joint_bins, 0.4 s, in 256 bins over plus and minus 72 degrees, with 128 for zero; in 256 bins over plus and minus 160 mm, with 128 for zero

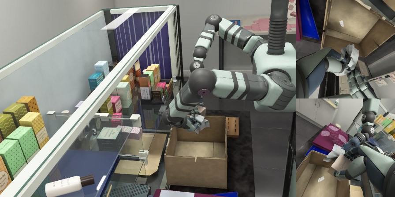R joints 120 34 55 125 18 -8 -62, 370 3 369, -20 16 -97, 36 93 8, 49, tips 13 7 104, 18 69 106, 4 68 105, -10 69 102. L joints 117 24 22 101 -17 -53 88, 391 43 341, -36 -93 -3, 29 -14 95, 0, tips 7 -40 102, 18 -38 104, 3 -47 109, -10 -38 103. Torso joints 822. Base. Camera 269 1230 1093, 24 -85 -46, -97 -21 -11

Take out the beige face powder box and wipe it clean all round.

128 128 128 128 128 128 128 108 128 128 128 128 128 128 128 128 128 128 128 128 127 127 130 126 129 127 130 0 128 128 128 128 128 128 128 128 128 128 128 128 128 128 128 128
